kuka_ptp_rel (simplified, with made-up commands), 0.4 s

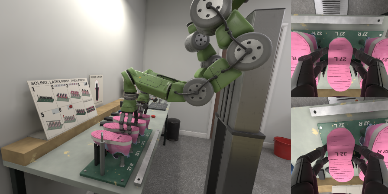R joints -20 -43 64 84 38 -120 -27, 384 -105 940, 14 -1 -99, 5 100 0, 59, tips 19 -35 147, 18 41 147, -18 42 147, -18 -37 147. L joints -16 -41 72 71 46 -128 -29, 380 110 938, 0 0 -100, 1 100 0, 54, tips 18 37 146, 18 -33 146, -18 -36 146, -18 36 146. Torso joints 826. Base. Camera 159 704 1219, 23 -95 -18, -97 -25 5

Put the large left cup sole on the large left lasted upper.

R: PTP_REL {A1 0.07, A2 0.19, A3 -0.32, A4 -0.13, A5 -0.20, A6 0.38, A7 -0.27}
R: GRIP(62.1)
R: SET_thumb({thumb_x 0.1, thumb_y -14.9, thumb_z 2.7})
R: SET_index({index_x 0.0, index_y 21.5, index_z 2.9})
R: SET_middle({middle_x 0.0, middle_y 23.9, middle_z 3.0})
R: SET_ring({ring_x 0.0, ring_y -21.6, ring_z 4.1})
L: PTP_REL {A1 -0.01, A2 0.24, A3 -0.23, A4 -0.17, A5 -0.15, A6 0.23, A7 -0.14}
L: GRIP(56.3)
L: SET_thumb({thumb_x 0.0, thumb_y 15.7, thumb_z 2.7})
L: SET_index({index_x 0.0, index_y -21.0, index_z 4.7})
L: SET_middle({middle_x 0.0, middle_y -21.9, middle_z 3.8})
L: SET_ring({ring_x 0.0, ring_y 21.8, ring_z 4.6})
